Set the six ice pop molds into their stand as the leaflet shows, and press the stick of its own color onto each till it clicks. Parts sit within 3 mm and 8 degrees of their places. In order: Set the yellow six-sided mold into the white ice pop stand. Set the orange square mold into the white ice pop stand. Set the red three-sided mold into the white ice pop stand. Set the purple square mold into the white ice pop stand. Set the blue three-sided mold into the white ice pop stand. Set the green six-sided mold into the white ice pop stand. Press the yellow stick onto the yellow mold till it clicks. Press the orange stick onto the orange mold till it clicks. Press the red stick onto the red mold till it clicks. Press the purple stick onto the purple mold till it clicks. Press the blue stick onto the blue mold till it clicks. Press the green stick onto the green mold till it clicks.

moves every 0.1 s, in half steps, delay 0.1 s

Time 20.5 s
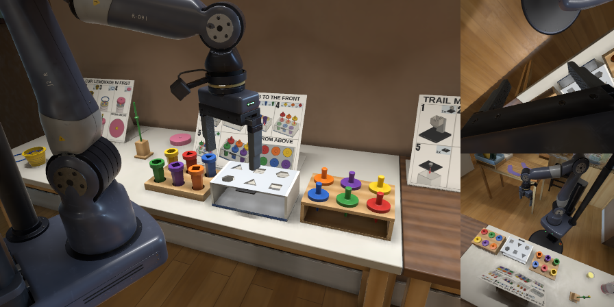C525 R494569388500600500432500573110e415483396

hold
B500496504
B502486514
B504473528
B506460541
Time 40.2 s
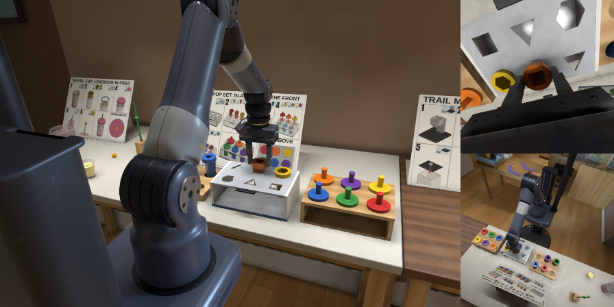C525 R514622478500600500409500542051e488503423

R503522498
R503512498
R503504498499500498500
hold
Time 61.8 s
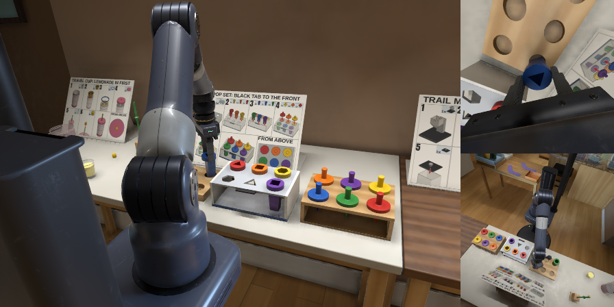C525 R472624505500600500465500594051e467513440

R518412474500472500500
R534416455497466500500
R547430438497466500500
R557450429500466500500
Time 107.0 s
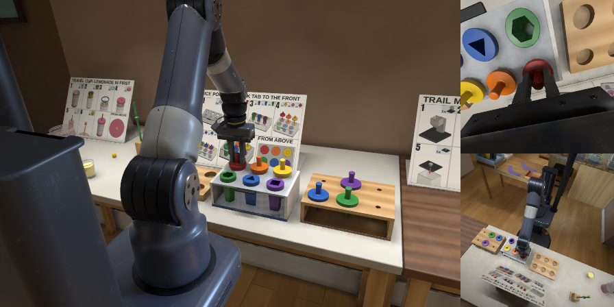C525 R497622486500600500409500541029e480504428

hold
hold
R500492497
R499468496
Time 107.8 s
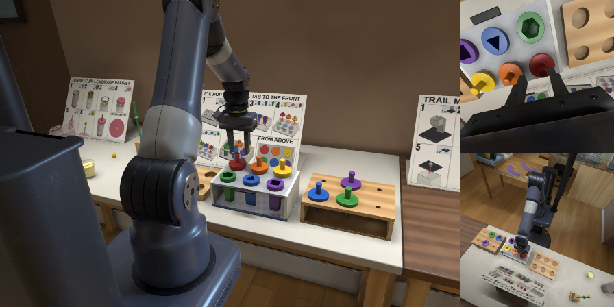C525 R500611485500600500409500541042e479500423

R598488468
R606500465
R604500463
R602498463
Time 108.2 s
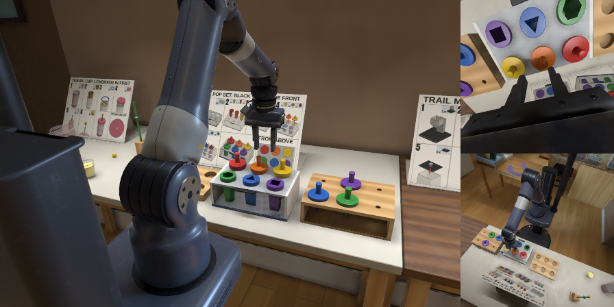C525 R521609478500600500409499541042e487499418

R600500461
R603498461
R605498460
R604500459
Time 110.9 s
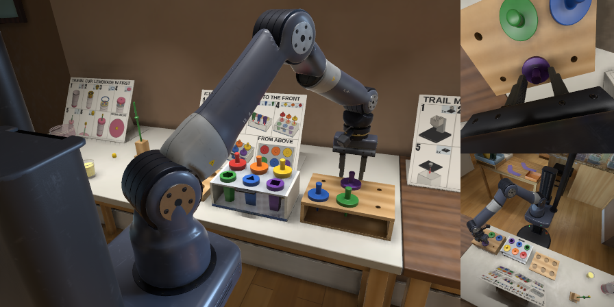C525 R579626457500600500409500541042e522519415

hold
R499498498
R499498498500500500465
hold
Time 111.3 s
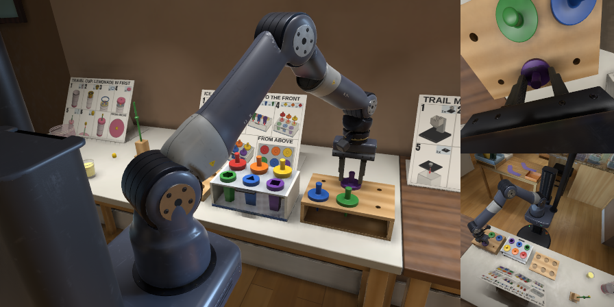C525 R579628457500600500409500541042e523521415

hold
hold
hold
hold
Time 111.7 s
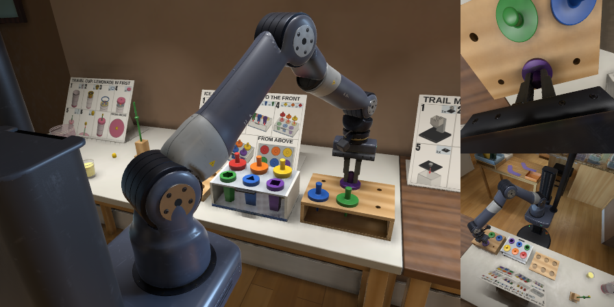C525 R579628457500600500409500541015e523521415

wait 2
R499472498
R499444498
R497420500
R491414502
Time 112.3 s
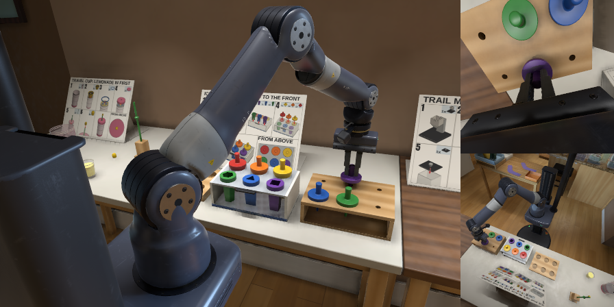C525 R579620457500600500409500541015e521518414

R462424498
R428448493
R407470491
R400486489
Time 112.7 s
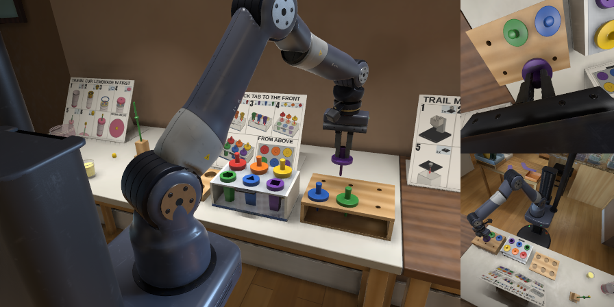C525 R568606457500600500409500541015e512508410

R398496493
R398500496
R394500494
R394498491
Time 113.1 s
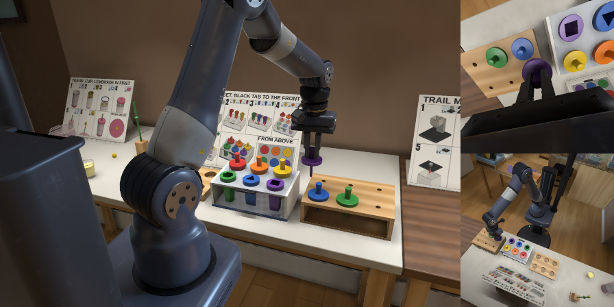C525 R546606455500600500409500541015e500498407

R401498491
R418498493
R440498497
R460498497
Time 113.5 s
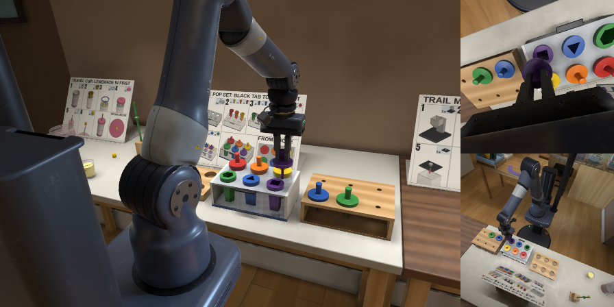C525 R527605454500600500409500541015e488492403

R479498498
hold
hold
hold
hold
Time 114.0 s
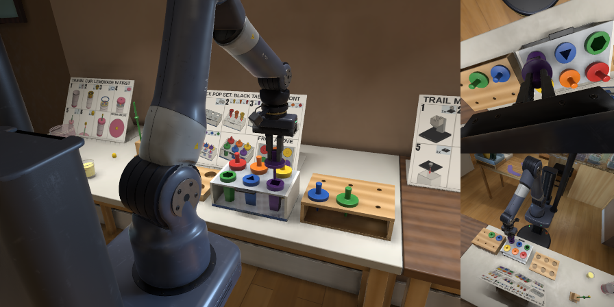C525 R523605454500600500409500541015e486491402

hold
hold
R502500499
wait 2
R500498497
R500502497
R501518494503500498500
R501538494508500497500
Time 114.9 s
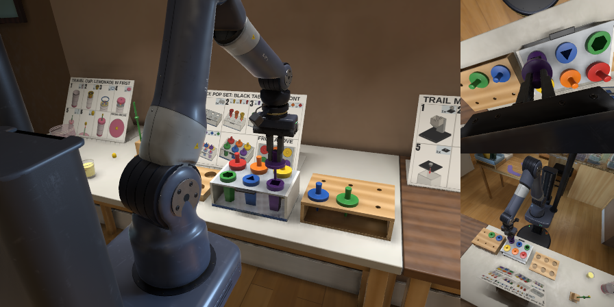C525 R523606454500600500409500541015e486491402

R501548494508500497500
R499548496509500496500
R496540495508500497500
R496528495506500498500
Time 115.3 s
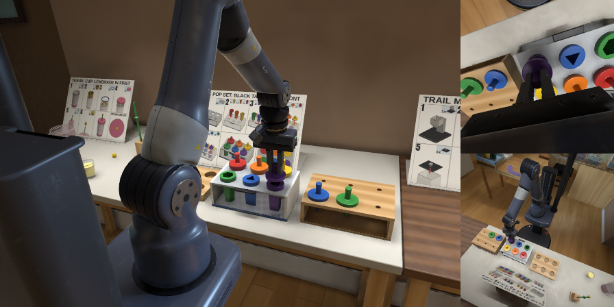C525 R523616453503600506409500541015e488493405

R499514498
R499504498
hold
hold
R499504498
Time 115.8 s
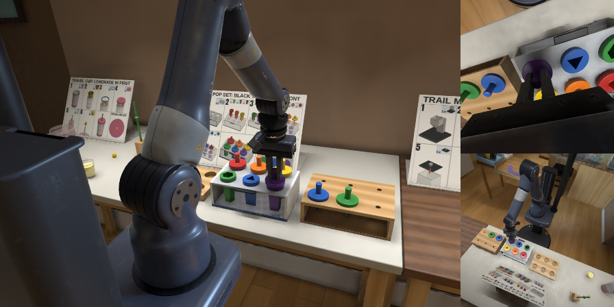C525 R523619453503600508409500541015e490494406

R499506498
R500506500
R504502502
R504502505
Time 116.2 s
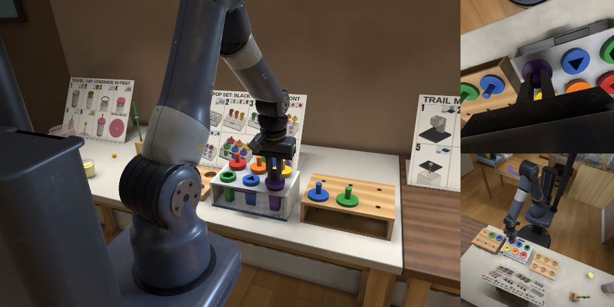C525 R523620453503600508409500541015e490494407

R502502503
R501504502
R502506499498500501500
R502506499494500502500
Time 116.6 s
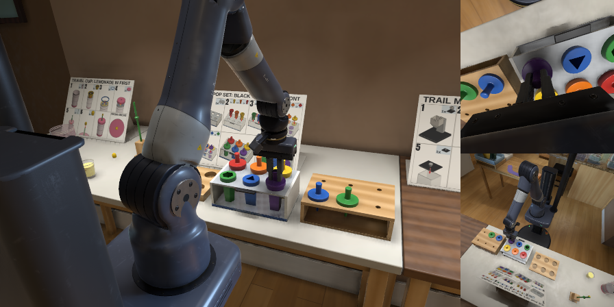C525 R523621453503600508409499541015e491495408

R500506497492500503500
R500508497492500503500
R500510497492500503500
R500510497494500502500
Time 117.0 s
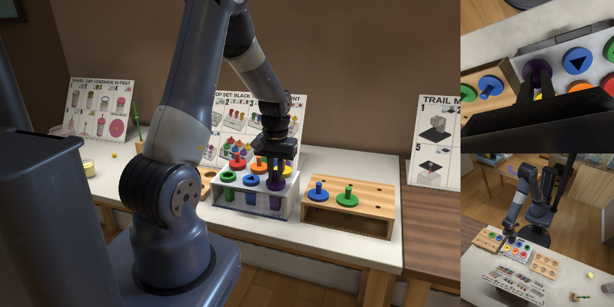C525 R523622453501600502409500541015e492496410

hold
hold
R499508496500500500527
hold
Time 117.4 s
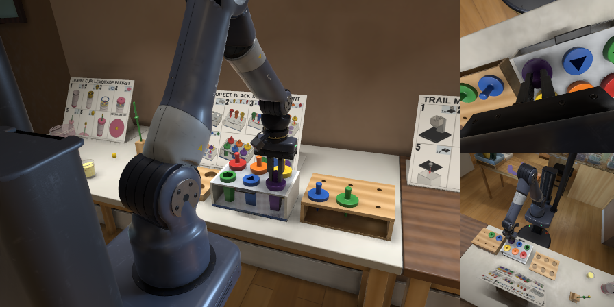C525 R523622454500600500409500541016e492497411

hold
hold
hold
R500502500
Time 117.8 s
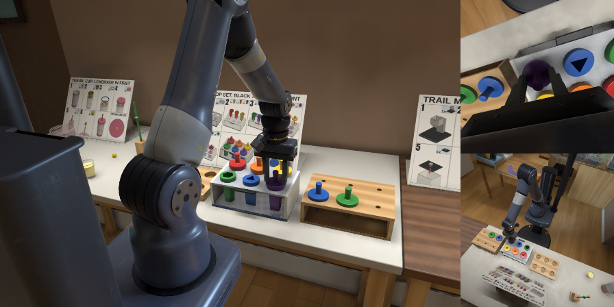C525 R523623453500600500409500541042e493497411

R500498500
R499480498
R502456499
R517438493
R538436487
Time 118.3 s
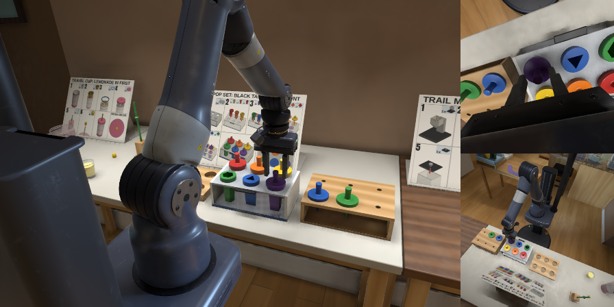C525 R524616453500600500409500541042e491495409

R561456482
R577482476
R584500473
R581510472
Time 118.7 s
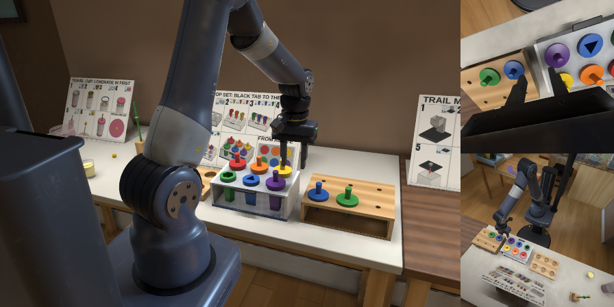C525 R538609449500600500409499541042e493494403

R567520476
R550530481
R529532489
R512528496
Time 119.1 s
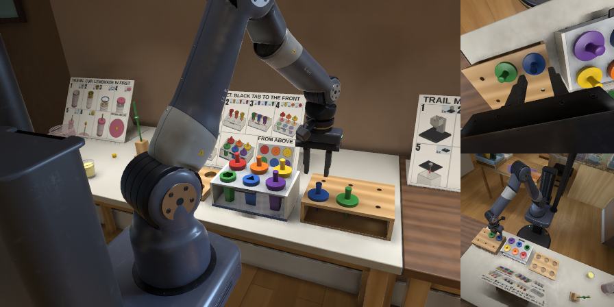C525 R551614444499600500409499541042e502498404

R502516499
hold
hold
R500498500
R500502500
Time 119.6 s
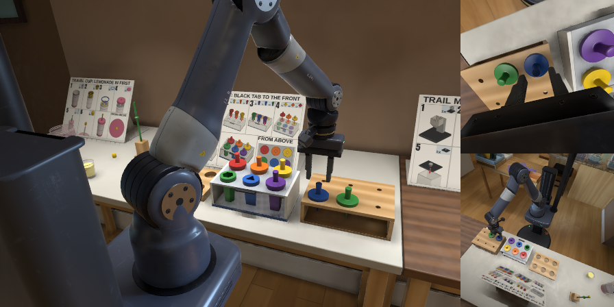C525 R551617444500600500409500541042e505500405

R500526500
R499548498
R500550497
R502538496
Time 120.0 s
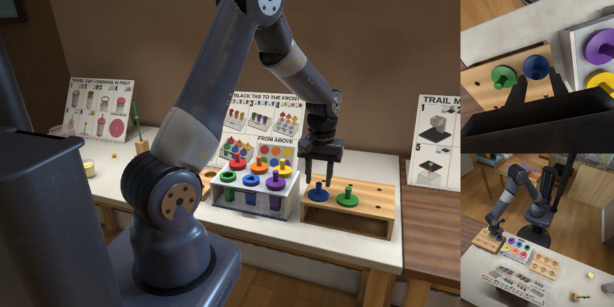C525 R552622444500600500409500541042e507502407

R503520498
R502506499
hold
R499498498500500500465
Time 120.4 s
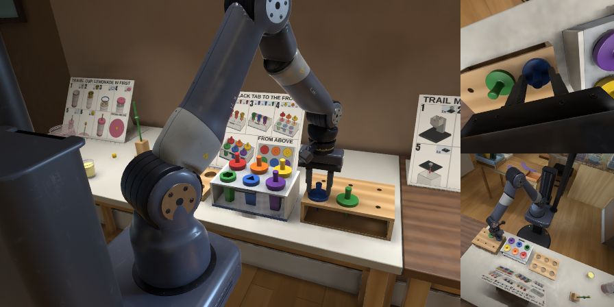C525 R552628444500600500409500541042e510505409

hold
hold
hold
hold
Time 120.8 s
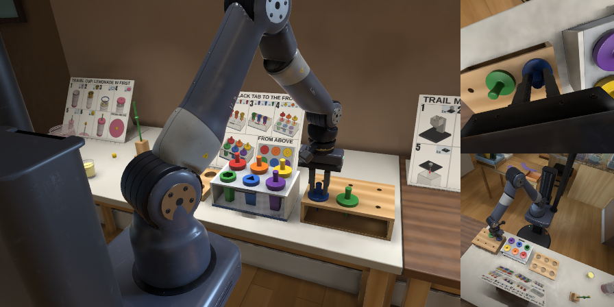C525 R552628444500600500409500541021e510505409

hold
hold
hold
R499472498
R499440498
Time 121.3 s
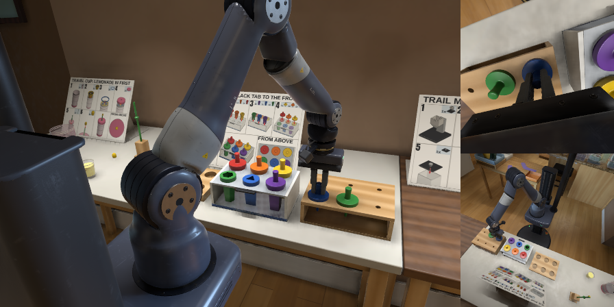C525 R552627444500600500409500541015e510505409

R497412500
R492400503
R473404510
R449418518
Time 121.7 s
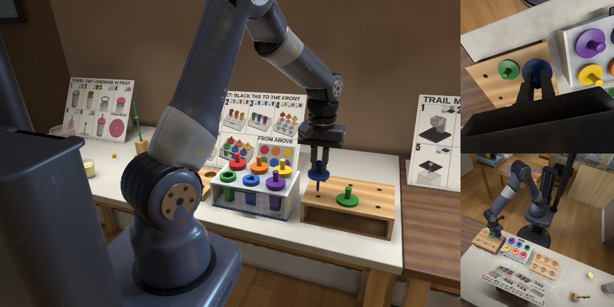C525 R551608445500600500409500541015e502497403

R425438526
R411458531
R404474535
R401486538
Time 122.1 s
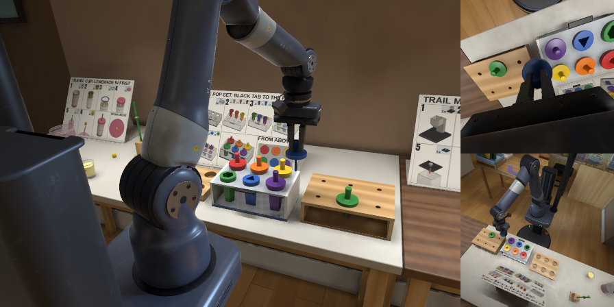C525 R534596451500600500409500541015e489491399

R400500539
R401512541
R419528535
R439540525
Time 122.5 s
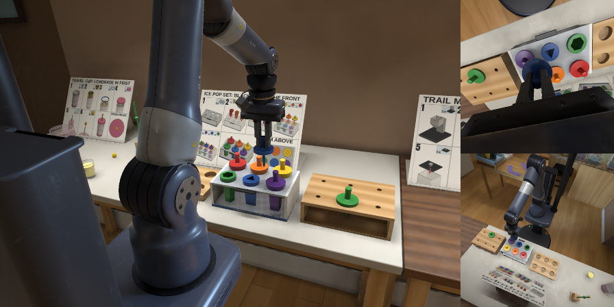C525 R513597460500600500409500541015e480489399

R465540513
R484532505
R494518499
hold
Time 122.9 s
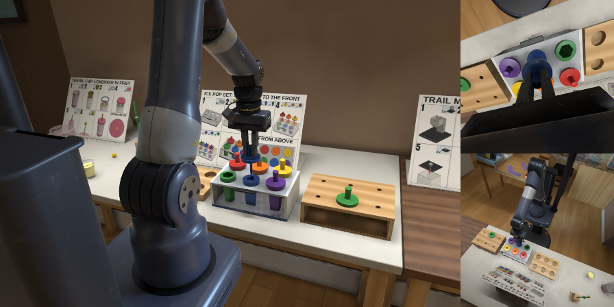C525 R506605462500600500409500541015e479490405

hold
hold
R501504494
R501512492
R501524494503500498500
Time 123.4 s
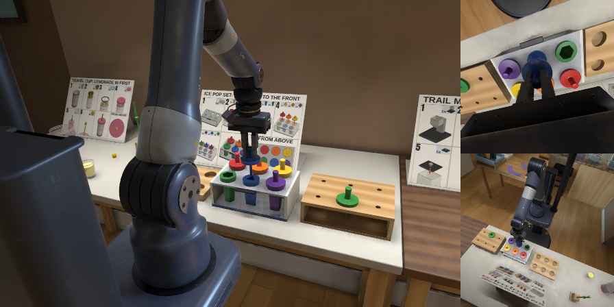C525 R506606462500600500409500541015e479490405

R500536497508500497500
R496542495508500497500
R496542495508500497500
R496534495508500497500
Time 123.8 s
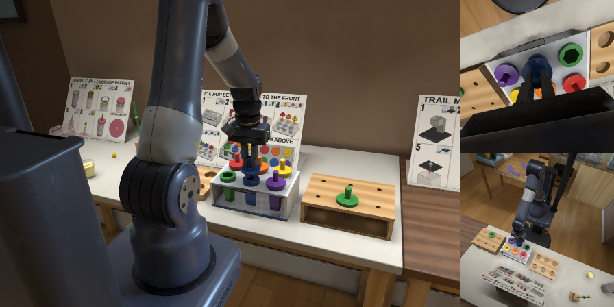C525 R506614461502600504409500541015e481492407

R498526494506500498500
R499514496
R500504497502500499500
hold
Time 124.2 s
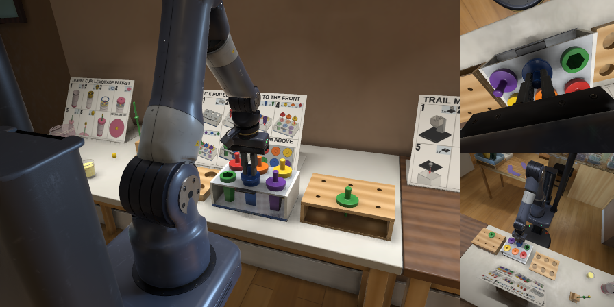C525 R505619460503600508409500541015e482493410

hold
R500502500
R501504502
R501504504
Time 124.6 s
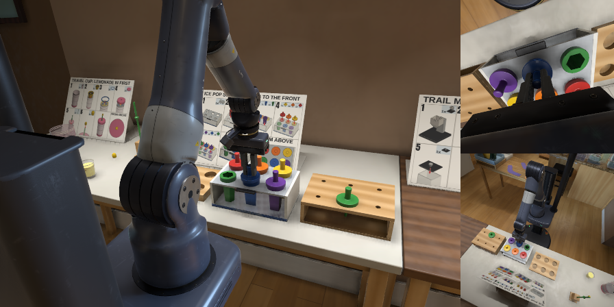C525 R505619460503600508409500541015e482493410

R502502503
R502502503
R504502502
R501504502
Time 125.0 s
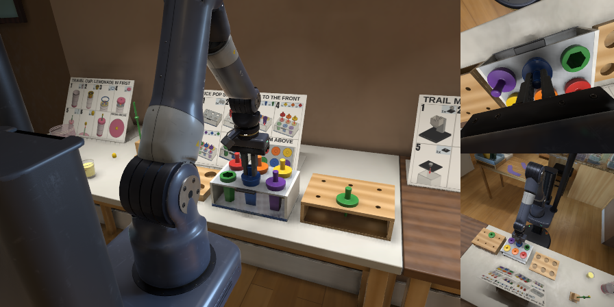C525 R506620461503600508409500541015e482494411

R501506502498500501500
R501508502497500502500
R502506499492500503500
R502506499492500503500
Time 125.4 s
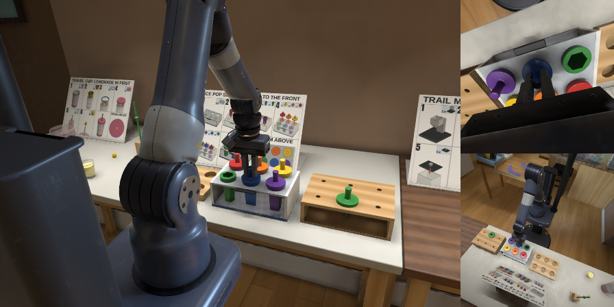C525 R506621461502600505409500541015e483495413

R500506497492500503500
hold
R500504497498500501500
hold
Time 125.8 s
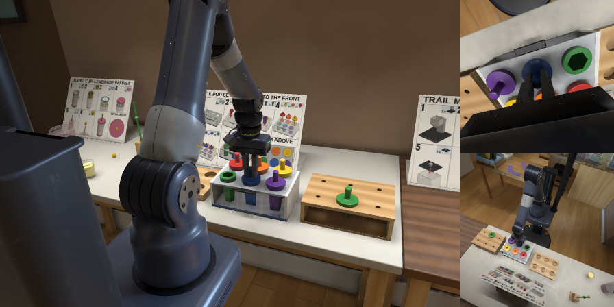C525 R506622461500600501409500541015e484496415

hold
R500504497500500500527
hold
hold
